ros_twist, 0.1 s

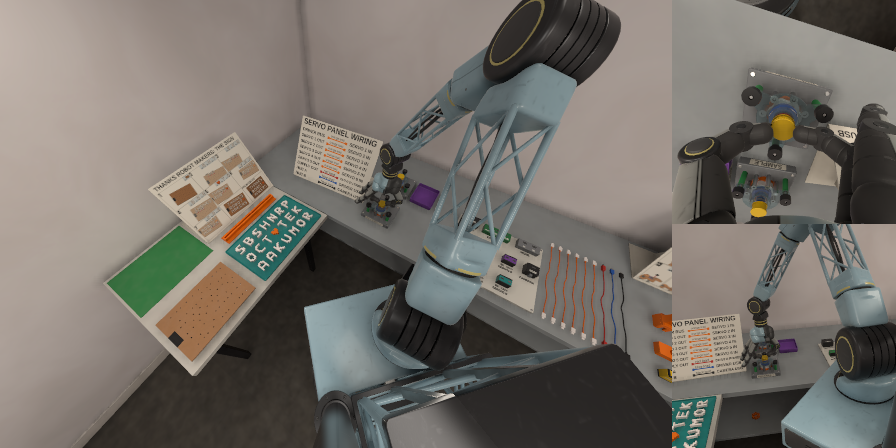R 588 -171 85, 0 -1 -100, 58 81 0, 23, tips 0 -25 158, 30 108 170, 0 21 160, -30 106 171. Base. Camera 9 186 872, 54 -13 -83, -24 -97 0

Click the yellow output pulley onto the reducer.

twist: {linear: {x: 0.000, y: 0.000, z: -0.020}, angular: {x: 0.00, y: 0.00, z: 0.00}}
gripper: {position: 0.009}
thumb: {thumb_x: 0.000, thumb_y: 0.000, thumb_z: 0.000}
index: {index_x: 0.000, index_y: 0.000, index_z: 0.000}
middle: {middle_x: 0.000, middle_y: 0.000, middle_z: 0.000}
ring: {ring_x: 0.000, ring_y: 0.000, ring_z: 0.000}
cmd_vel: {linear: {x: 0.000, y: 0.000}, angular: {z: 0.00}}
